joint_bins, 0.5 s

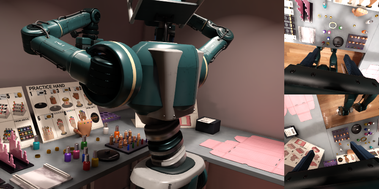R joints 15 115 22 106 -53 115 -154, 280 -404 498, 0 0 -100, 0 100 0, 110. L joints 103 5 -72 85 102 -110 80, 404 -38 406, 0 0 -100, -6 -100 0, 78. Torso joints 457. Base. Camera -479 772 527, 58 -79 -18, -79 -60 7

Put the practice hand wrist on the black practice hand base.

128 128 128 128 128 128 128 255 134 203 97 200 144 157 88 149 128 128 128 128
